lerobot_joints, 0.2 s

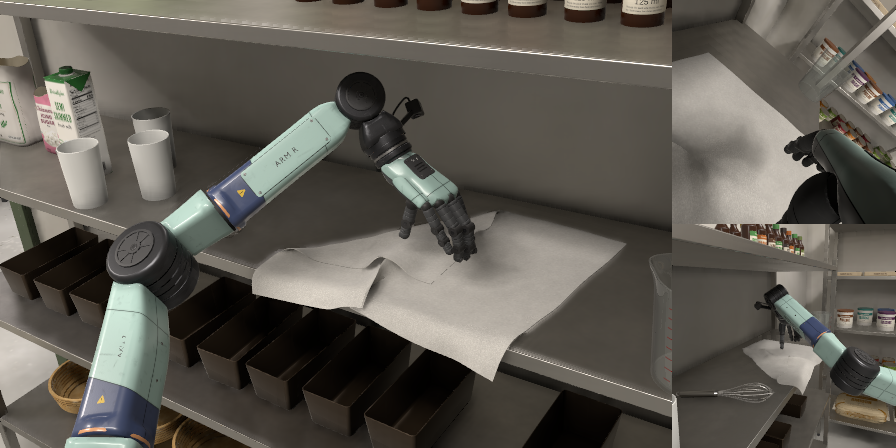R joints 106 -64 75 52 42 97 54, 528 335 65, 2 -4 -100, 65 -76 4, 96, tips 15 -10 124, 21 105 124, 4 105 126, -13 103 122, -27 98 106. Camera 245 -662 640, 12 88 -46, 98 -17 -8
{"j1.pos": 105.7, "j2.pos": -64.3, "j3.pos": 74.7, "j4.pos": 52.4, "j5.pos": 41.5, "j6.pos": 96.8, "j7.pos": 53.8, "grip.pos": 100, "thumb_x.pos": 14.8, "thumb_y.pos": -10.4, "thumb_z.pos": 123.5, "index_x.pos": 20.9, "index_y.pos": 105.1, "index_z.pos": 124.4, "middle_x.pos": 3.8, "middle_y.pos": 104.5, "middle_z.pos": 125.6, "ring_x.pos": -12.6, "ring_y.pos": 102.6, "ring_z.pos": 121.9, "little_x.pos": -27.1, "little_y.pos": 98.0, "little_z.pos": 105.5}

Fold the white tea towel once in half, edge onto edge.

{"j1.pos": 107.8, "j2.pos": -63.9, "j3.pos": 75.6, "j4.pos": 59.6, "j5.pos": 41.8, "j6.pos": 90.8, "j7.pos": 48.2, "grip.pos": 100, "thumb_x.pos": 14.9, "thumb_y.pos": -12.4, "thumb_z.pos": 123.4, "index_x.pos": 20.8, "index_y.pos": 106.0, "index_z.pos": 124.3, "middle_x.pos": 3.8, "middle_y.pos": 106.2, "middle_z.pos": 125.4, "ring_x.pos": -12.6, "ring_y.pos": 106.8, "ring_z.pos": 121.1, "little_x.pos": -28.1, "little_y.pos": 104.0, "little_z.pos": 102.5}
